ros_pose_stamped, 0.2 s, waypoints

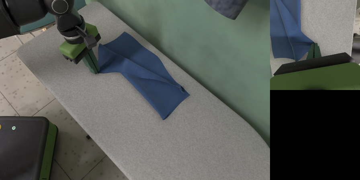R 251 -601 894, -11 -20 -97, -84 55 -2, 2. Camera -92 -706 1462, 43 -5 -90, 0 -100 5
pose: {position: {x: 0.2507, y: -0.6013, z: 0.8945}, orientation: {x: 0.471, y: -0.875, z: 0.061, w: 0.097}}
gripper: {position: 0.0019}

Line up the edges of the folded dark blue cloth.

pose: {position: {x: 0.2558, y: -0.6063, z: 0.9095}, orientation: {x: 0.465, y: -0.861, z: 0.105, w: 0.179}}
gripper: {position: 0.0029}
